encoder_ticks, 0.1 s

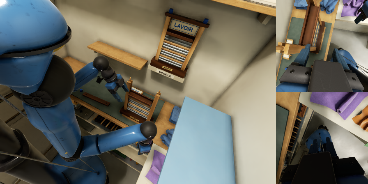R joints 35 -8 118 0 -110 0, 319 -386 981, 0 0 -100, -58 -82 0, 26. L joints -44 11 122 4 -101 -28, 414 -129 1147, 33 -42 -85, -93 -32 -20, 71. Torso joints 831. Base. Camera 39 -481 1696, 59 40 -70, 67 -73 15
2449,1953,3395,2049,794,2047,26,1551,2173,3437,2099,895,1729,71,831,0,0,2048

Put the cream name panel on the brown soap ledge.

2450,1953,3394,2049,795,2047,26,1654,2081,3500,2209,958,1674,71,831,0,0,2048
